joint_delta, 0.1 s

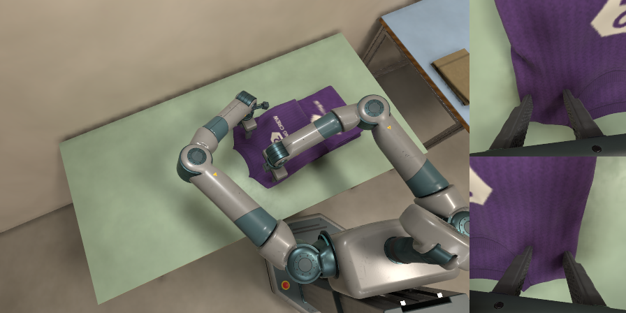R joints 95 -13 -102 93 -86 77 2, 429 216 35, 0 0 -100, -97 -23 0, 52. L joints 102 41 -117 92 -81 71 -30, 653 287 35, 0 0 -100, -97 -23 0, 52. Torso joints 629. Base. Camera 118 401 1234, 33 -3 -94, -19 -98 -3

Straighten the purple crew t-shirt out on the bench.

R493499494498493495500500 L493499498500494493503500 B500500500
